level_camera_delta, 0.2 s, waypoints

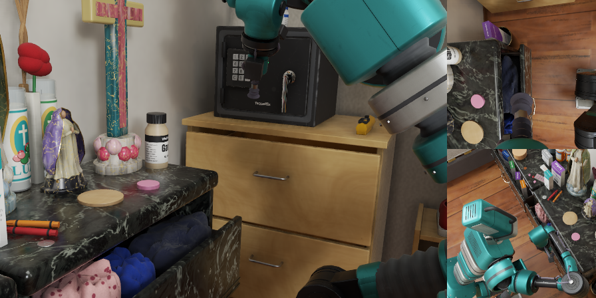R 63 97 910, -4 92 40, 96 14 -24, 40. Camera 296, 1 22 98, 100 -3 0

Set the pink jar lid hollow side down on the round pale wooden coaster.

R456520503492495517500
